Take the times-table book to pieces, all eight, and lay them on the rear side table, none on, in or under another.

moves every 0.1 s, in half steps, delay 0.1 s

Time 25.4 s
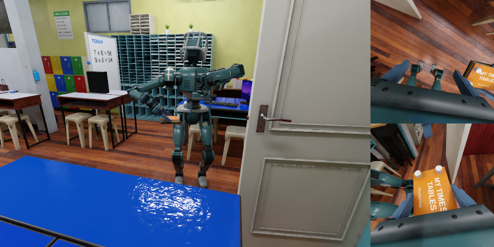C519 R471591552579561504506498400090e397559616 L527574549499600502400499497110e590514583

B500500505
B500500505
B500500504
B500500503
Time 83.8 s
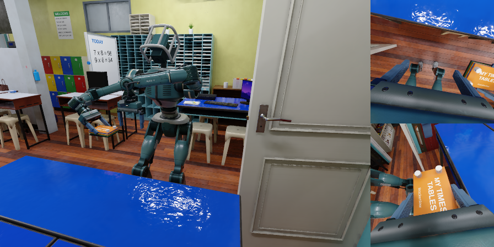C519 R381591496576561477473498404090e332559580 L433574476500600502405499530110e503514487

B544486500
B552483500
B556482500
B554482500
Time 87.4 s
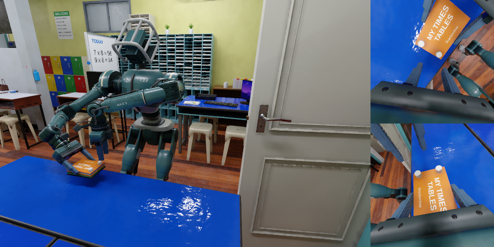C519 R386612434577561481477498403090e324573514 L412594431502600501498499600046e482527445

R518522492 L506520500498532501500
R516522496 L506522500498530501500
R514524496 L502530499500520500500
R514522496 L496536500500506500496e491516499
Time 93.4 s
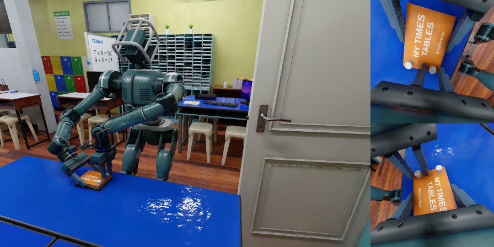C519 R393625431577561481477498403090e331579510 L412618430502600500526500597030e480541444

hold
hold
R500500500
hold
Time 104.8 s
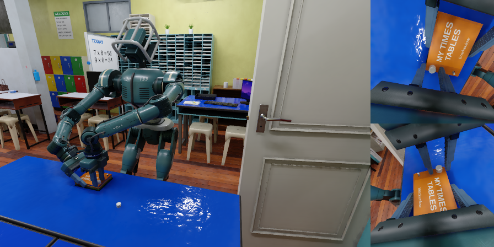C519 R393625431577561481477498403090e332578510 L408618417503600500526499597032e473543446

hold
hold
hold
hold
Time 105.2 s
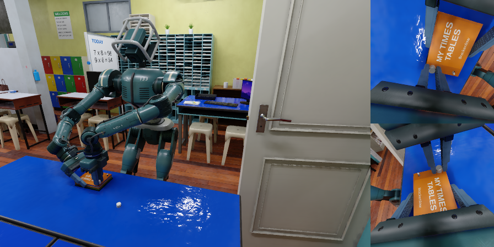C519 R393625431577561481477498403090e332578510 L408618417503600500526499597016e473543446

hold
L500498500
L498496501
hold
L498494501
hold
L498494501
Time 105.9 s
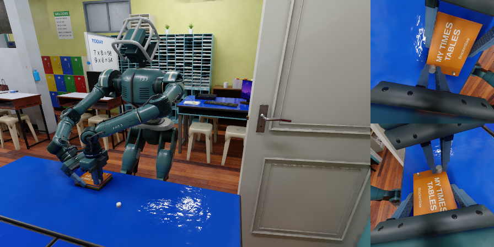C519 R393625431578560481478498403090e332578510 L408617417503600500526499597016e473543446

L498494501
L498492501
L500492500
L500492500501500502500
L500492500
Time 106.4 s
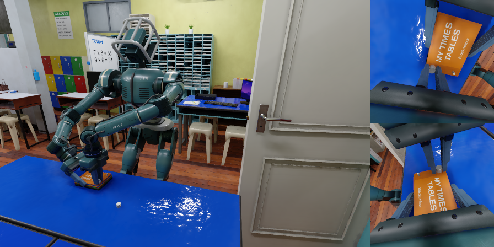C519 R393624431578559480478497403090e331578511 L408616417503600500526499597016e473543446

L500490500
hold
L502496499
L502500499
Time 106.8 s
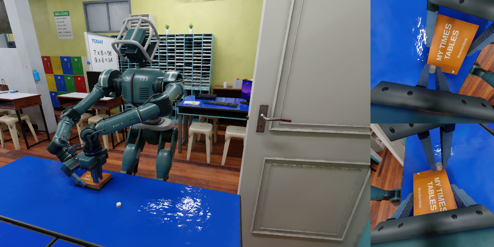C519 R393625431577561481477498403090e332578510 L408615417502600500526500597016e474542446

L500498500
L500494500
L500492500
L500492500
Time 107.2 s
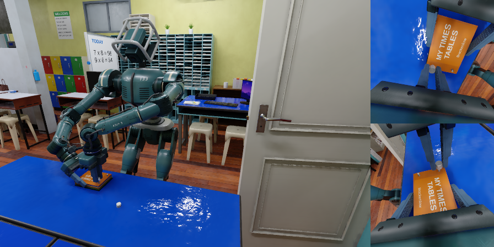C519 R393625431577561481477498403090e332578510 L408614416502600500526499597016e474542445

L500490500
L500490500
L500490500
L500490500
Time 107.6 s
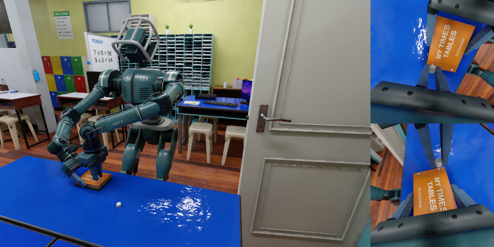C519 R393625431577561481477498403090e332578510 L408612417502600500526499597016e474541445

L502490499
hold
hold
R500500500500500500520e496508500
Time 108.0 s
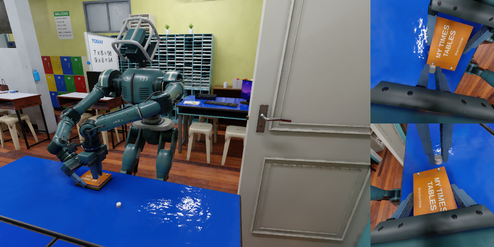C519 R393625431577561481477498403090e332578510 L408610416502600500526499597016e474540445

L510502493
L522500486
L534502477
R500502500501500502500 L543506469
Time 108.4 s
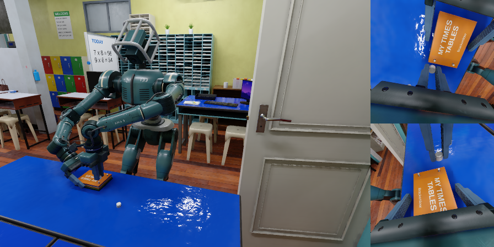C519 R393625431577561481478498403110e331579510 L412610414502600500526499597016e477541445

R500500500502500506500 L549506466
R500498500503502512500 L550506468
R502498499504500520500 L550504468
R502498499506500526500 L550504468e530496500
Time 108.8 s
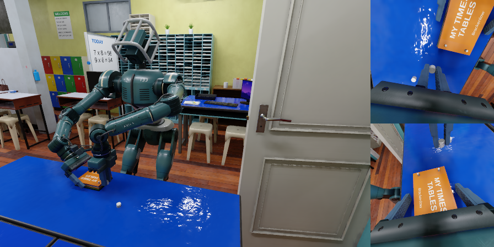C519 R393624431573566482477498403110e331577509 L422612407502600500526499597016e484542444

R501498497507500527500 L550504468e529492501
R500498500507500527500 L549502466
R500498500507500527500 L549502466
R500498500507500527497 L547504467
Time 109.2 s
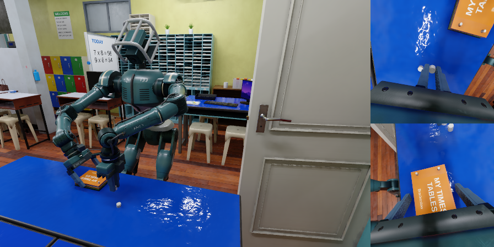C519 R393623431557581486477499403110e332571504 L433612400502600500526499597016e490541444

R502498499507500527500 L547504467
R502498499507500527500 L547504467
R500498500507500527500 L544506471
R498498501507500527500 L534512477
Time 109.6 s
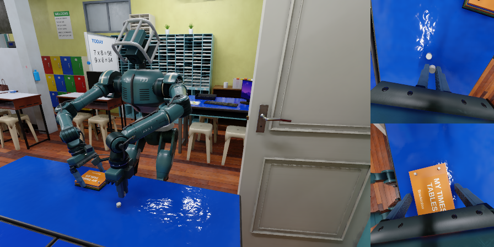C519 R394622431539591490477499403107e335566497 L444613392502600500526499597016e494542445

R500498500507500527500 L523520484
R500500500507500527500 L519526488
R500500500509500527497 L517526489498498501500
R500498500508500525500 L516526491
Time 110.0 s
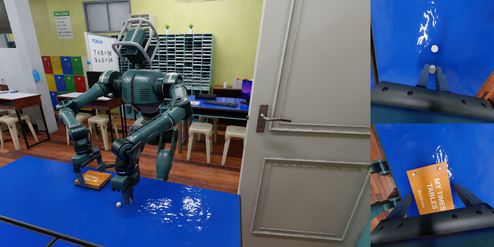C519 R394621431519598496478500403105e342561491 L449618389502600500526499597016e495545445

R500498500505500522500 L515522494
R500498500503500516500 L511514495
R500498500501500508500 L507508497
L502502499
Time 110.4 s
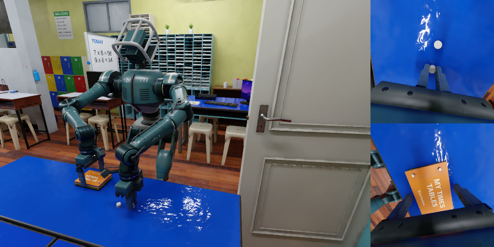C519 R395620431505600500477501403104e349558487 L452622387502600500525500597016e496548446

hold
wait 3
R500502500
hold
R500502500
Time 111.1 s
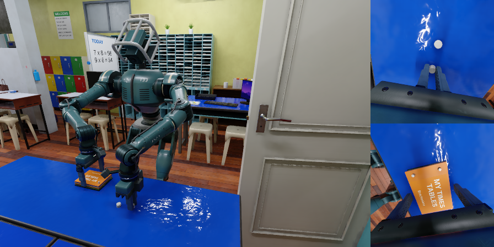C519 R395621431505600500477501403104e349558487 L452622388502600500525500597016e496548446

hold
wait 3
L500502500
L502502499
L502504499
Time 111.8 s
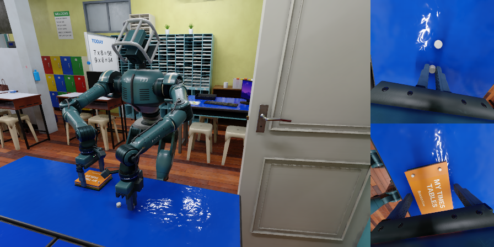C519 R395621431505600500477501403104e349558487 L452622387502600500525500597016e496548446

hold
L500504500502502499500
L500504500
L502504499
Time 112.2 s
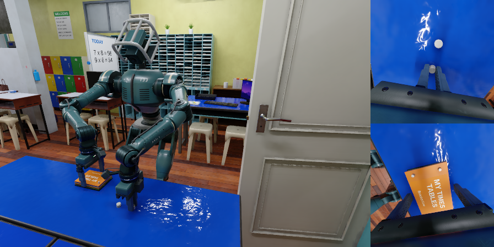C519 R395621431505600500477501403104e349558487 L452623387502600500526499597016e495549446

L501504497
L501504497
L500504500
hold
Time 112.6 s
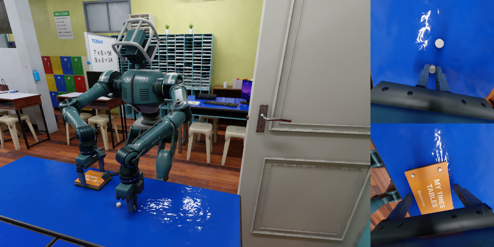C519 R395621431505600500477501403104e349558487 L453624387502600500526499597016e495549446

hold
hold
R500500500503500501495 L500500500500500500518
hold
R502500499500500500495
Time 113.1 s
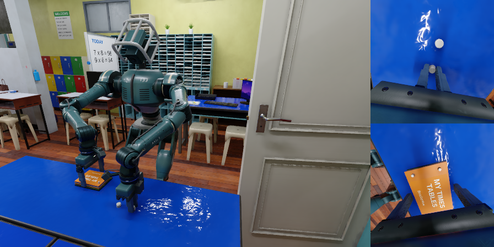C519 R395621431504600501477502403099e350558486 L453624387502600500526499597022e495549446

R502500499499500498495
hold
R500500500500500500495
hold
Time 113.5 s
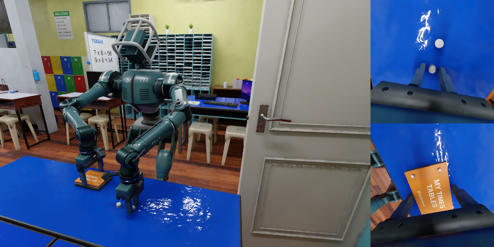C519 R395621430505600500477501403090e350558486 L453624387502600500526499597034e495549446

R500500500500500500495
hold
R500500500500500500495
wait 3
R500498500 L502496499
R501494502 L502492499
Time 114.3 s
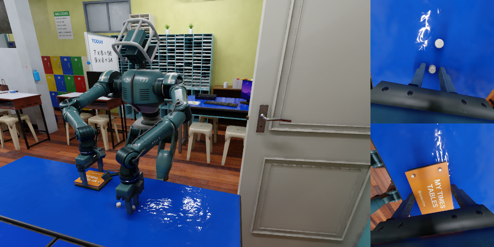C519 R395621430505600500477501403089e350558486 L453624387502600500526499597034e495549446

R498492501 L500490500
R498492501 L500490500e498486496
R500492500 L500488500e501486497
R502492499 L500488500
